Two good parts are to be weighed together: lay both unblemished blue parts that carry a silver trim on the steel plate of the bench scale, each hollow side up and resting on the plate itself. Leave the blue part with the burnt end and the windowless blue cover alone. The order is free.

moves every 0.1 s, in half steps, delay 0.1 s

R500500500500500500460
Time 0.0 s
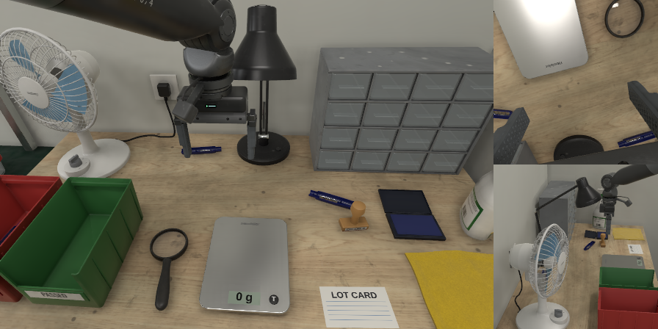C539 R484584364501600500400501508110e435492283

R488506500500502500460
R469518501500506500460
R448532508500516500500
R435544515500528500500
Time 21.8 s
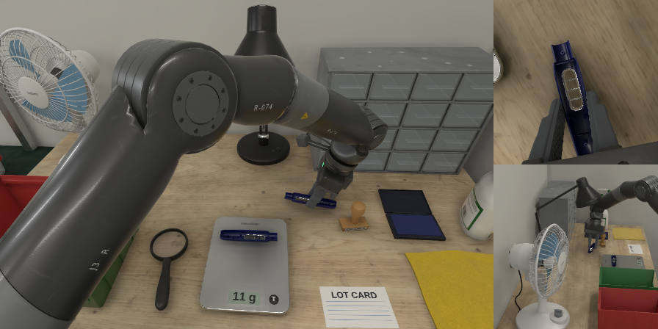C539 R534630378470595509529500596025e479530320

R440448437500490500500
R427468425500486502500
R420484418500486502500
R419492415500486502500
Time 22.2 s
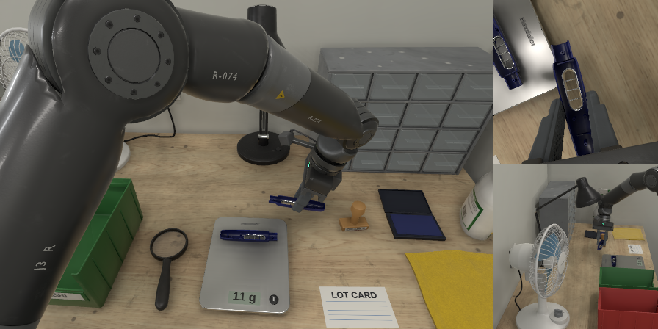C539 R520622364469595508522499598025e469515310

R419496415498486500500
R420500418498486500500
R424504420500486500500
R429512425500488502500
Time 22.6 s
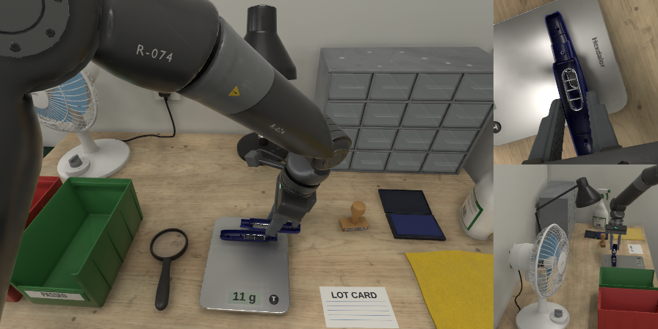C539 R505623348468595505513499599025e459505300

R443522440500492502500
R459532457
R478534476498498500500
R491528490
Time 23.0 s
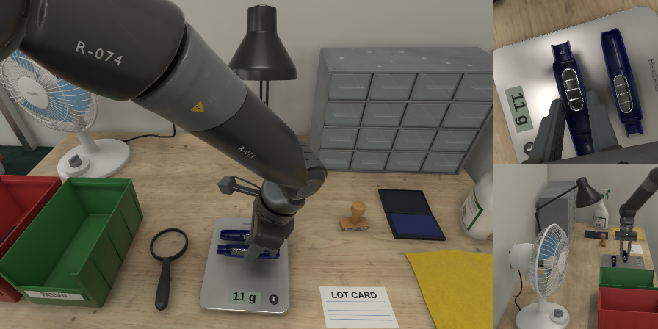C539 R496628338468595503509500600025e456502297

R498522500
R500516500
R500510500
R500506500
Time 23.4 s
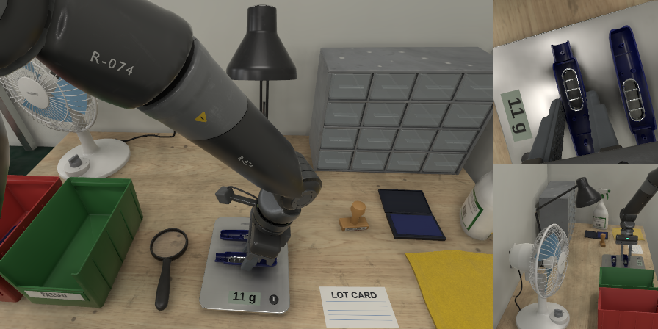C539 R495632338468595503509500600025e457503298

hold
hold
hold
R500502500
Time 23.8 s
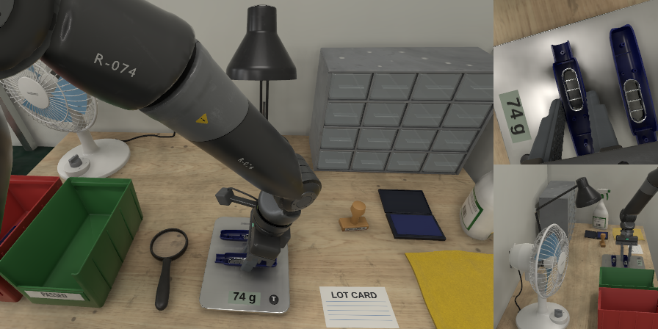C539 R495632338468595503509500600025e458503299

hold
R500500500
hold
hold
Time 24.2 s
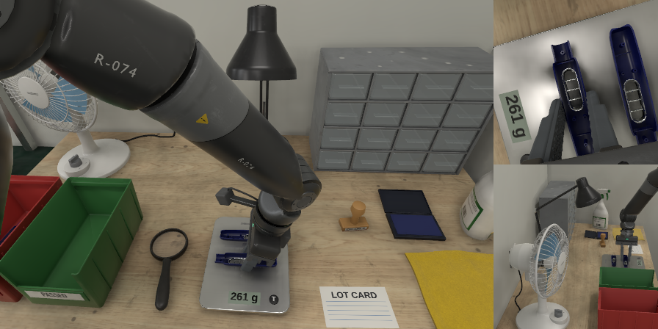C539 R495632338468595503509500600025e458503299

hold
hold
hold
R500500500500500500521
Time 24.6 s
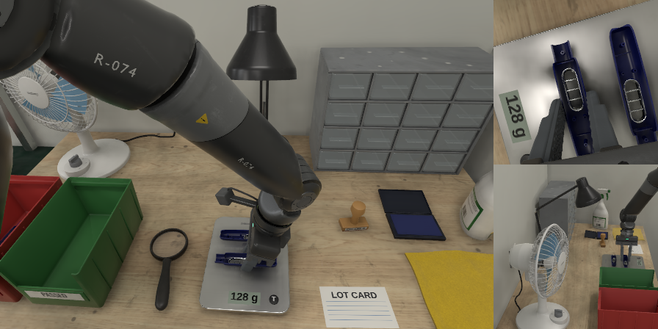C539 R495632338468595503509500600025e458503299

hold
hold
hold
hold
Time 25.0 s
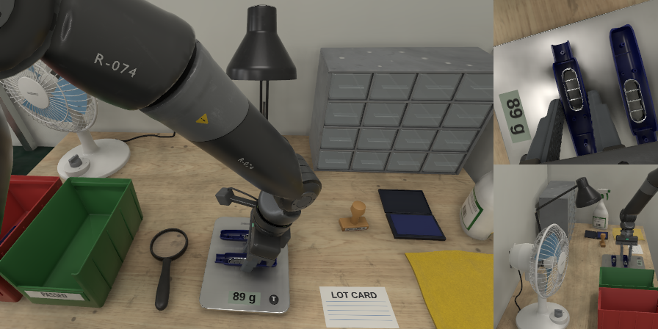C539 R495632338468595503509500600038e458504299

hold
R500496500
R500478498
R498452498
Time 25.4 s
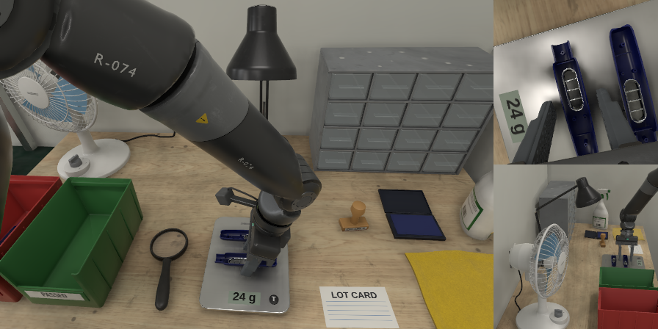C539 R495631338468595503509500600046e457503298

R488424488
R478410476500500500534
R469414466
R467430464
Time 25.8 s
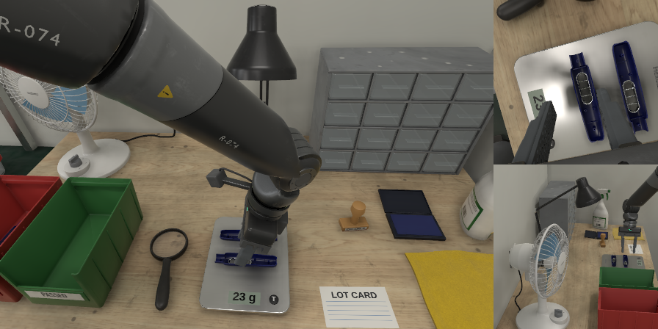C539 R492615334468595503509500600046e447496287

R470450471
R477466478
R488482488
hold
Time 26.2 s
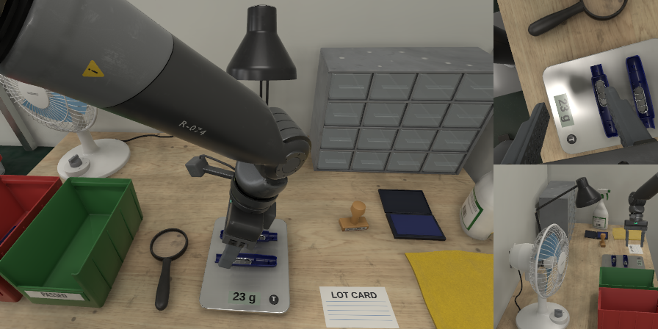C539 R487607329468595503509500600071e440493280

hold
hold
hold
hold
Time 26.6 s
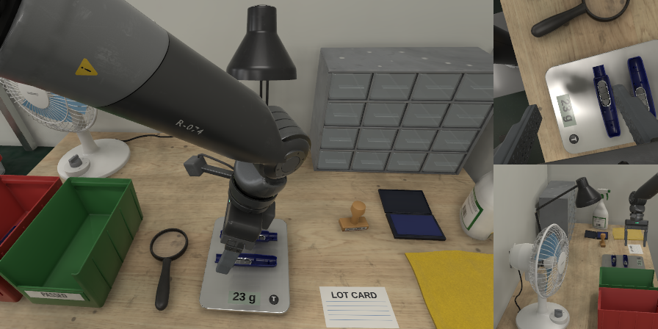C539 R487607329468595503509500600080e441493280

hold
hold
hold
hold
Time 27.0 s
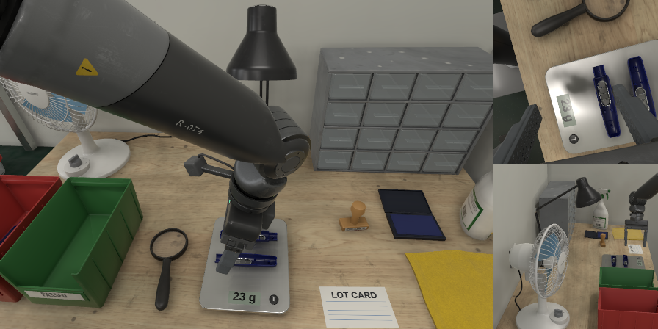C539 R487607329468595503509500600080e441493280

hold
hold
hold
hold
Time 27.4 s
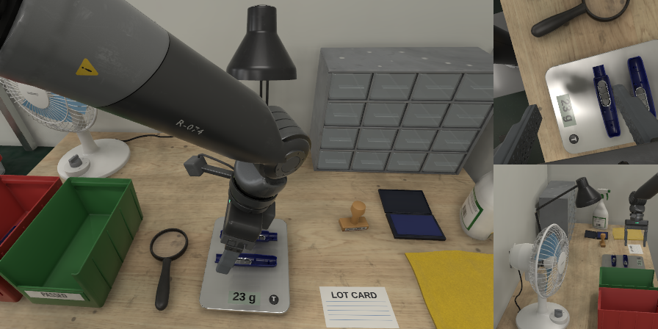C539 R487607329468595503509500600080e441493280

done
